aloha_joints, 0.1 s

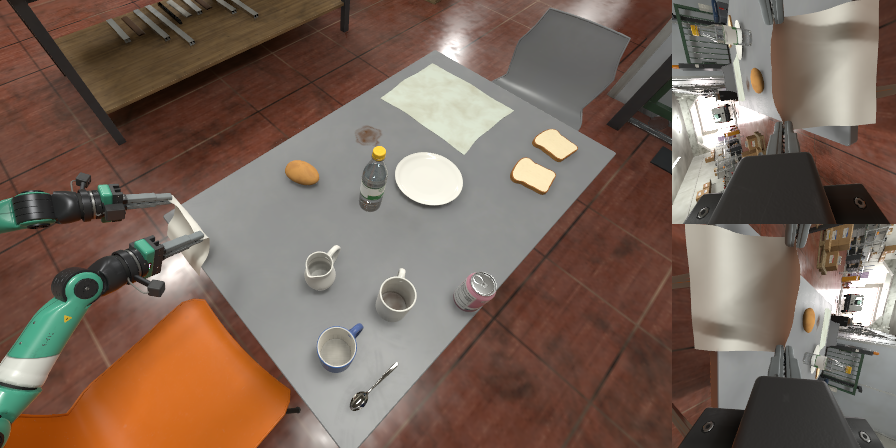R joints -30 -16 112 -28 -41 -52, 365 -73 830, 85 14 -50, 51 0 86, 1. L joints -30 -17 113 -28 -42 -53, 364 74 831, 85 -14 -50, -51 0 -86, 2. Torso joints 267. Base. Camera 345 -555 1516, 36 37 -86, 74 -68 2
[-0.529, -0.291, 1.967, -0.486, -0.725, -0.924, 0.02, -0.532, -0.288, 1.960, -0.496, -0.724, -0.913, 0.02, 0.267, 0.000, 0.000, 0.000]

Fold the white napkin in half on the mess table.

[-0.392, -0.089, 1.688, -0.299, -0.666, -1.115, 0.00, -0.390, -0.089, 1.683, -0.300, -0.660, -1.109, 0.00, 0.267, 0.000, 0.000, 0.000]
